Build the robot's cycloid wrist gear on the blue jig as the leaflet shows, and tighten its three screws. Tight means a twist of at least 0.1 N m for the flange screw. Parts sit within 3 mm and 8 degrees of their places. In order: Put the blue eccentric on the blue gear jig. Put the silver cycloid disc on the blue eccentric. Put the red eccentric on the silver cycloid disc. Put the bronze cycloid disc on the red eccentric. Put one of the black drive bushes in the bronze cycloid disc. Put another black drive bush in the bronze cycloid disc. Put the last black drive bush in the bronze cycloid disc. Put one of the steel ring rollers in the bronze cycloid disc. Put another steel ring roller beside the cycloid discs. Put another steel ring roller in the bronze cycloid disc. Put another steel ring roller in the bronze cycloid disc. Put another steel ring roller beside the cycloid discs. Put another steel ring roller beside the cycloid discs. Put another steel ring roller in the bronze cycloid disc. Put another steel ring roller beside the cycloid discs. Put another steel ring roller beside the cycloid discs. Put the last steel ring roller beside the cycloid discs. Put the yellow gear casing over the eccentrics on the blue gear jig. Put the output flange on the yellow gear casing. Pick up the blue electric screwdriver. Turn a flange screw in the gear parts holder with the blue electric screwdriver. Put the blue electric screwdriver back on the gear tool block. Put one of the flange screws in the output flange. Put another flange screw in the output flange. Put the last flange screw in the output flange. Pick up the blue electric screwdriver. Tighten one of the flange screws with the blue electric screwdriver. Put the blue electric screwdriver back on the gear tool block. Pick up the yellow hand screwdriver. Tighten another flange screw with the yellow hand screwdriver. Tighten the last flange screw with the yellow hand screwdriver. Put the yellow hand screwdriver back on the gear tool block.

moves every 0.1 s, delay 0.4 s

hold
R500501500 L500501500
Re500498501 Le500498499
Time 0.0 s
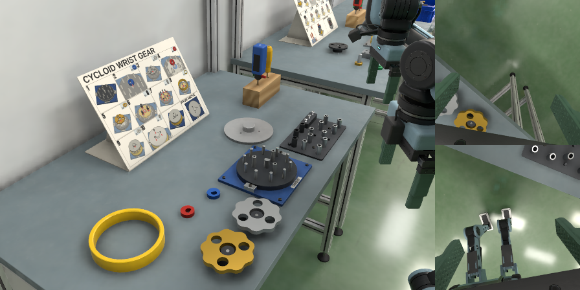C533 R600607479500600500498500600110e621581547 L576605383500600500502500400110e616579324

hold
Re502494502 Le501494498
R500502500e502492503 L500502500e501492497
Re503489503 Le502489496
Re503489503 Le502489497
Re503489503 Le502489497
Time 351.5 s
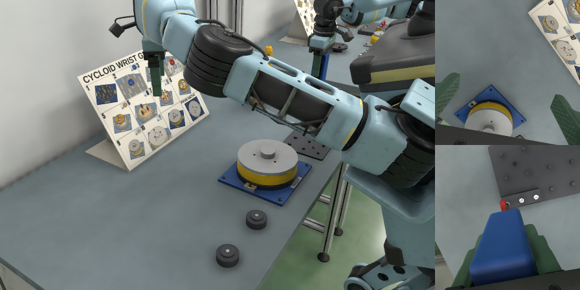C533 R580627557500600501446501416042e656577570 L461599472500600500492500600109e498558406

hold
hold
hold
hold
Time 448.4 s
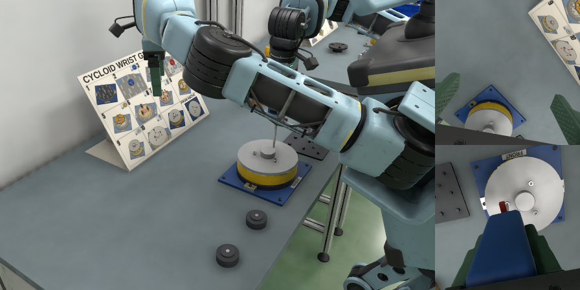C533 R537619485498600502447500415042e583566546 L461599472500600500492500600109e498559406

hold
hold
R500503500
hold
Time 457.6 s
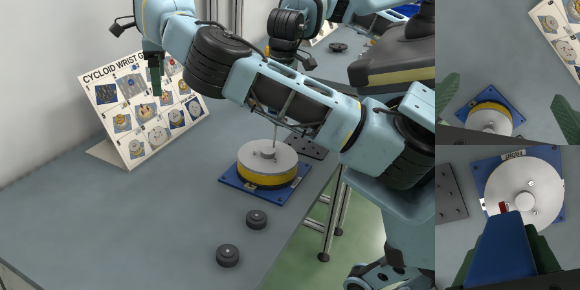C533 R537621485499600500447500415042e584567547 L461599472500600500492500600109e498559406

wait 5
R500499500
R500501500
R500505499
R500505500
R500505500
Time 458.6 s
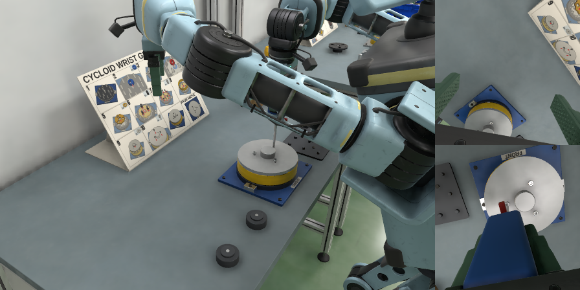C533 R537620485499600500446500416042e584567547 L461599472500600500492500600109e498559406

hold
R500503500
hold
R500503500500499500500
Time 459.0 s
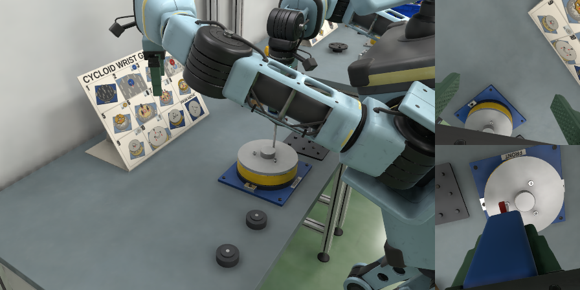C533 R537621485499600501446500416042e583567547 L461599472500600500492500600109e498559406

R500504500500497500500
R500503500500495500500
R500502500500494500500
R500502500500494500500
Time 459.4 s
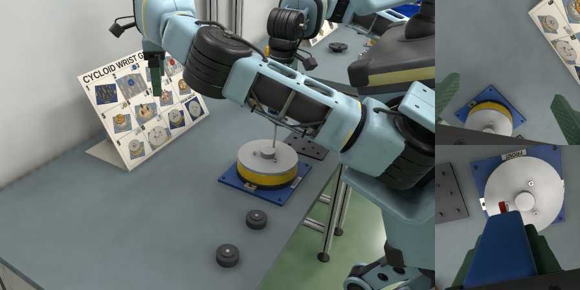C533 R537620485499600501447500415042e583567547 L461599472500600500492500600109e498559406

R500502500500495500500
R500503500500495500500
R501503500500495500500
R501502500500495500500
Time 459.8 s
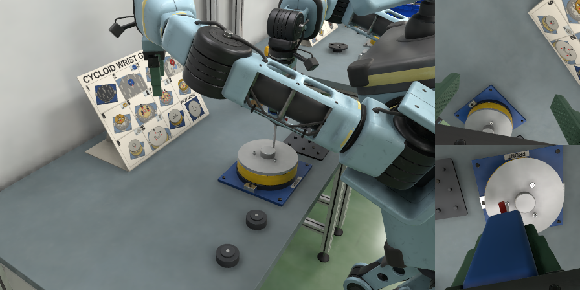C533 R537621485499600501455500411042e583567547 L461599472500600500492500600109e498559406

R501502500500495500500
R499503500500494499500
R499503500500494499500
R501503500500494500500
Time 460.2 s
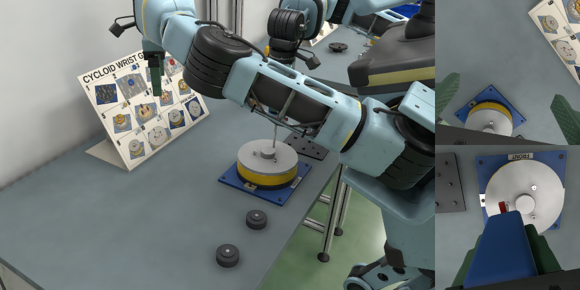C533 R537620485498600501462500408042e583568547 L461599472500600500492500600109e498559406

R500502500500494500500
R501502500500495500500
R501502500500495500500
R501502500500495500500
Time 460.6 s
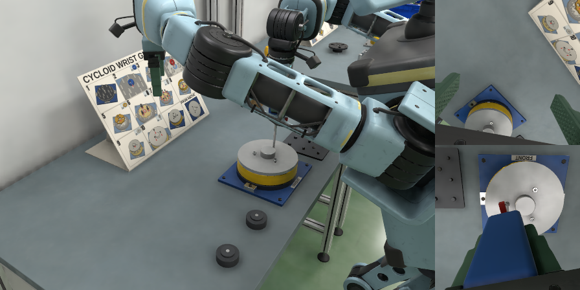C533 R537621485499600501470500404042e583568547 L461599472500600500492500600109e498559406

R499503501500495499500
R499503501500494499500
R499502501500494499500
R501502501500494500500
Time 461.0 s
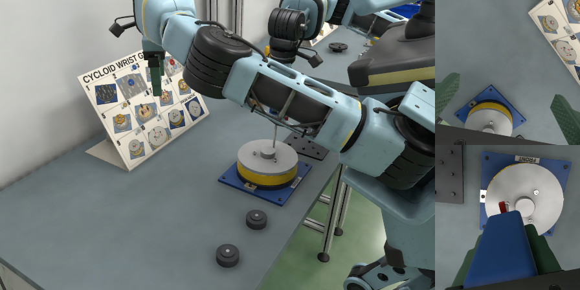C533 R537620485498600501478500402042e583569547 L461599472500600500492500600109e498559406

R501502501500495500500
R501502501500496500500
R500499500500499500500
hold
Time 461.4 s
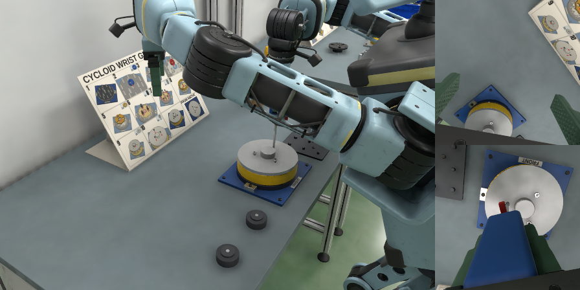C533 R537621485499600500488500401042e583569547 L461599472500600500492500600109e498559406

hold
hold
hold
R500496500
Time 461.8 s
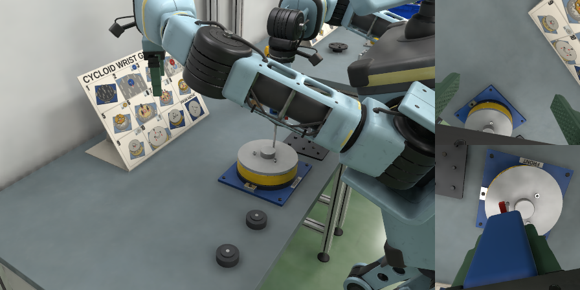C533 R537620485499600500489500401042e583569547 L461599472500600500492500600109e498559406

R500493500
R500488500
R500484500
R500481501
R500480504500501500500
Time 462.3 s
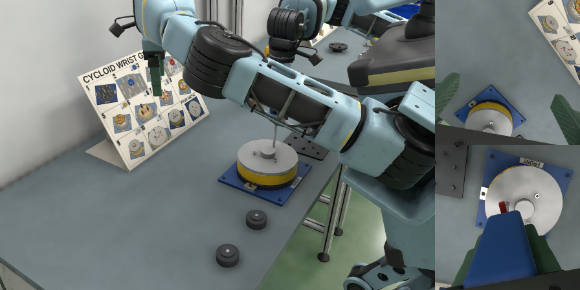C533 R537619485499600500489500401042e583569547 L461599472500600500492500600109e498559406

R499485520500503500500
R499492535500504500500
R501497543500505500500
R501499544500505500500
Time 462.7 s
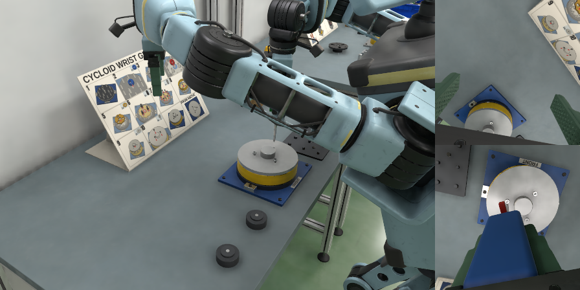C533 R537613485499600500489500401042e584565547 L461599472500600500492500600109e498559406

R499500543500505499500
R498501542501506499500
R499501544501506500500
R499500546500505500500
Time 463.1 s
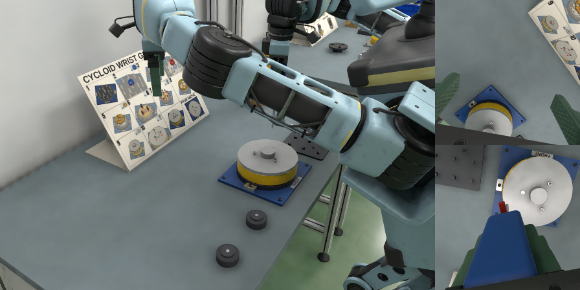C533 R537610500498600500483499401042e593567555 L461599472500600500492500600109e498559406

R499498545500505500500
R498498544500505500500e516500508
R499498543500505500500
R500497542501506500500
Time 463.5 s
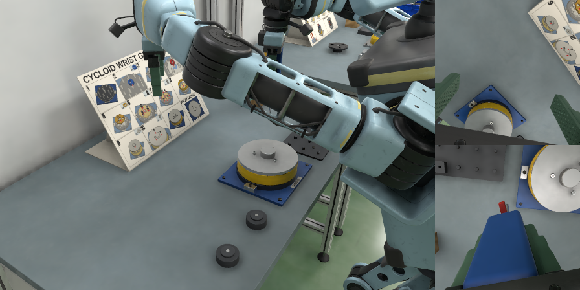C533 R536610519499600500475500403042e601569561 L461599472500600500492500600109e498559406

R500497544501506500500
R501500546500505500500
R501501545500505500500
R500500543501505500500
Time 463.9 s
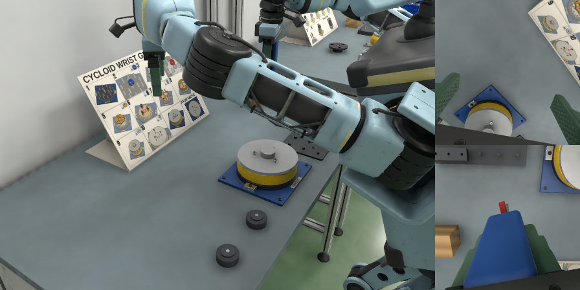C533 R535610539500600500467500405042e608570564 L461599472500600500492500600109e497559406

R499499542501505500500
R499500543500506500500
R499499544500506500500
R498499542501505500500
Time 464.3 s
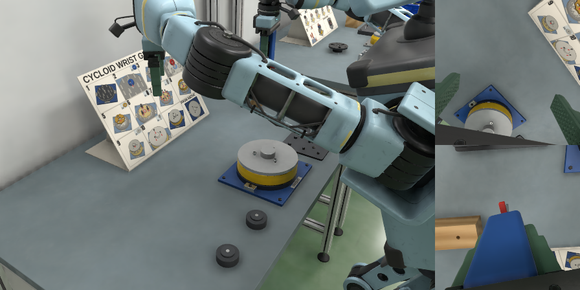C533 R535610558500600500460500408042e611572565 L461599472500600500492500600109e497559406

R497500542501504500500
R497502540501504500500
R498504533
R497506524
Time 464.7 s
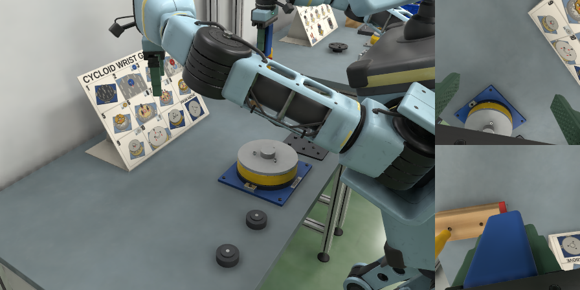C533 R535610577500600500452500412042e608572565 L461599472500600500492500600109e497559406

R498509512
R499510503
R500509500
R500506499
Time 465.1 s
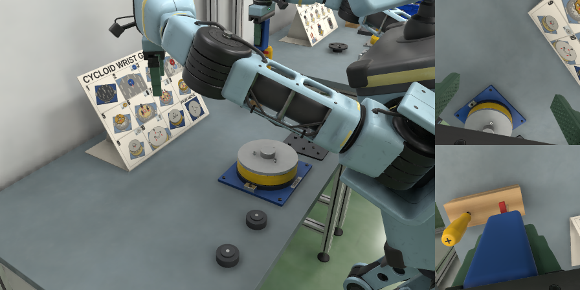C533 R534612593500600500448500414042e602573562 L461599472500600500492500600109e497559406

R500503499
hold
hold
hold
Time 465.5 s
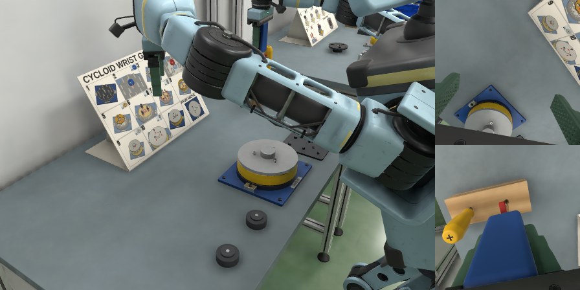C533 R533616595500600501448501414042e602575562 L461599472500600500492500600109e497559406

R500500500
R500501500
R500503501
R500504501
R501505500
R501505499
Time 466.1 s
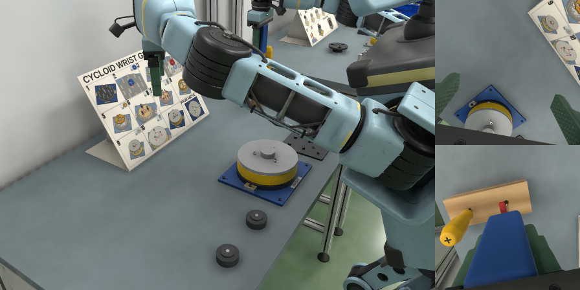C533 R533617595500600501448501414042e602575562 L461599472500600500492500600109e497559406

R501505499
R500504500
R500504500
R500505500
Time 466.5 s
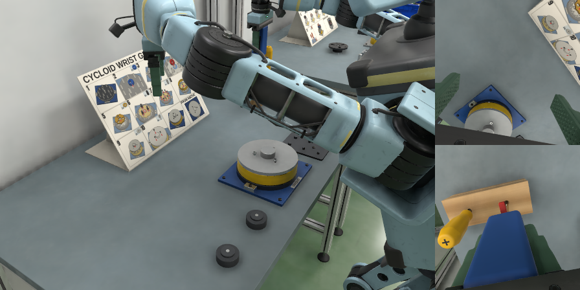C533 R533619595500600501448501414042e603576563 L461599472500600500492500600109e497559406

R501505500
R500504500
R500504500
R500504500
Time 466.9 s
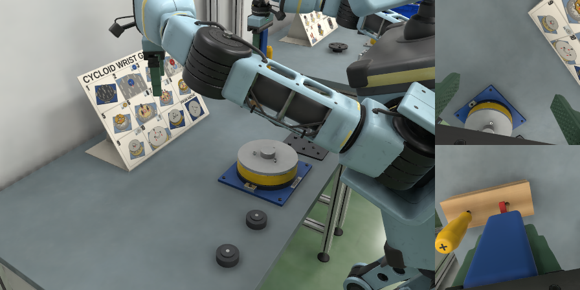C533 R533622595500600501448501414042e603577563 L461599472500600500492500600109e497559406

R500505500
R500505499
R500505499
R500504500
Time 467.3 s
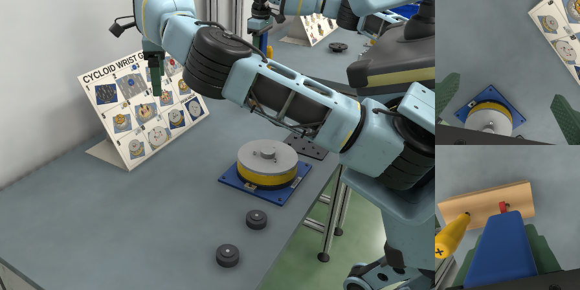C533 R533624595500600501448501414042e604579564 L461599472500600500492500600109e497559406

R500505500
R500505500
R500505500
R500504500
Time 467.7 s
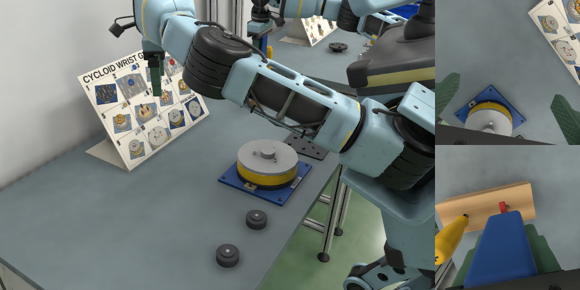C533 R533627595500600501448501414042e604580564 L461599472500600500492500600109e497559406

R500504500e501499500
R500505500
R500504500
R500505500
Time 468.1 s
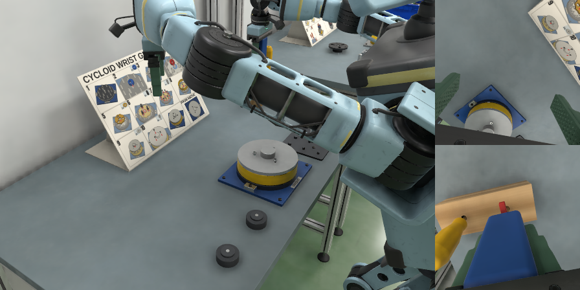C533 R533629595500600501448501414042e604581564 L461599472500600500492500600109e497559406

R500505500
R500505500
R500504500
R500503500
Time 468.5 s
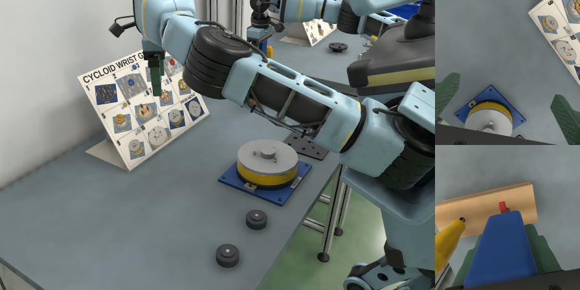C533 R533632595500600501448501414042e604581564 L461599472500600500492500600109e497559406

R500503499
R500503500
R500503500
R499502499
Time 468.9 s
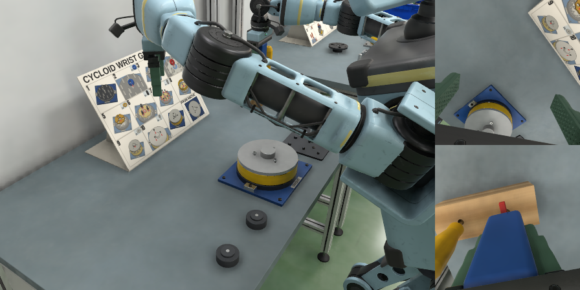C533 R533634595500600501448501414042e604583564 L461599472500600500492500600109e497559406

R499502499
R500502500
R500502500
R500499500
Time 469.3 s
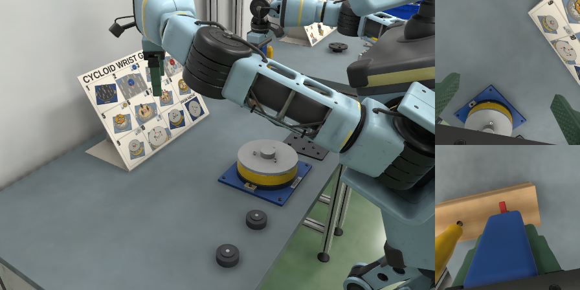C533 R533636595500600501448501414042e604583564 L461599472500600500492500600109e497559406

hold
hold
hold
hold
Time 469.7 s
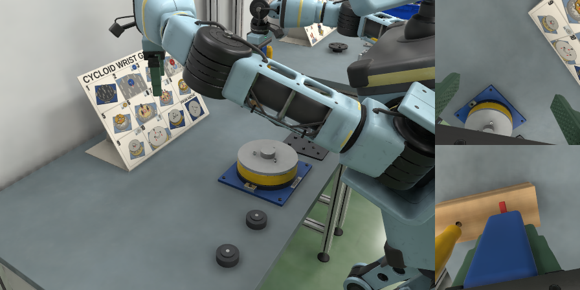C533 R533636595500600501448501414042e604583564 L461599472500600500492500600109e497559406

hold
R500500500500500500515
R500500500500500500514
hold
hold
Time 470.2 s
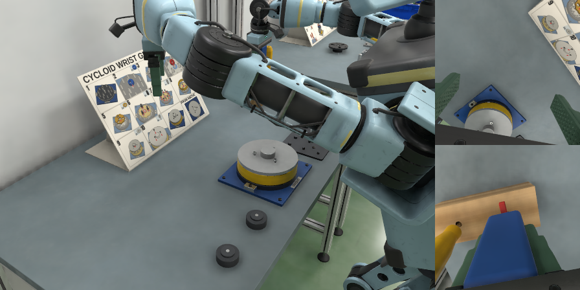C533 R533636595500600501448501414042e604583564 L461599472500600500492500600109e497559406

hold
hold
hold
hold
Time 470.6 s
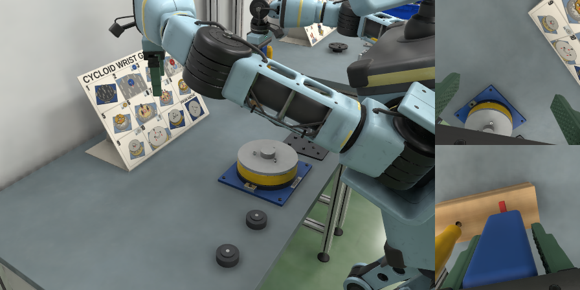C533 R533636595500600501448501414057e604583564 L461599472500600500492500600109e497559406

hold
R501493500
R502484500
R501472500
R500463501
R500458500
R500458499
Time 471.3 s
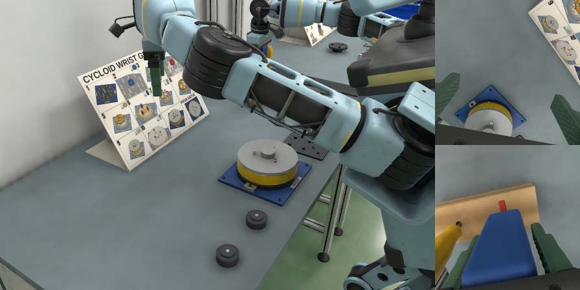C533 R534634595500600501448501414056e605582564 L461599472500600500492500600109e497559406

R502467501500505500500
R503480505500512500500
R505492508500517500500
R505498508500518500500
